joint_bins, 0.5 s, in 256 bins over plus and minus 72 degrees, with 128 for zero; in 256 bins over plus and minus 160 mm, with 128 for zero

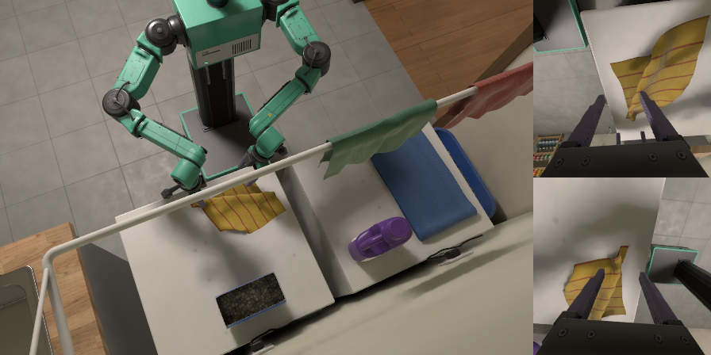R joints 71 54 -73 93 82 -89 -53, 515 -266 935, 0 7 -100, -100 0 0, 64. L joints 90 12 -100 81 101 -59 -25, 504 -91 935, 0 -38 -93, 100 0 0, 64. Torso joints 787. Camera 948 -281 2245, -29 18 -94, 40 92 6

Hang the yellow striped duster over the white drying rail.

129 118 124 122 121 136 133 101 124 119 123 116 130 133 123 76 126
